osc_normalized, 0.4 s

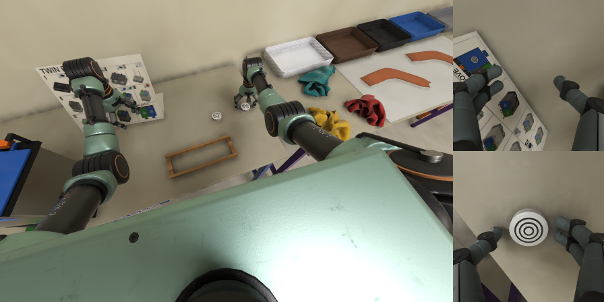R 646 -281 21, 0 0 -100, 26 97 0, 71, tips 0 -45 146, 12 44 146, -12 44 146. L 627 286 133, 0 0 -100, -82 57 0, 70, tips 0 44 145, 12 -43 146, -12 -43 146. Base. Camera 113 -17 686, 40 -11 -91, -27 -96 0

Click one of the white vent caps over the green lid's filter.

[0.000, 0.000, 0.000, 0.000, 0.000, 0.000, 0.03, 0.000, 0.030, 0.000, 0.000, -0.030, 0.001, 0.000, -0.030, 0.000, 0.000, 0.000, 0.000, 0.000, 0.000, 0.000, -0.12, 0.000, 0.000, 0.000, 0.000, 0.000, 0.000, 0.000, 0.000, 0.000, 0.000, 0.000, 0.000]
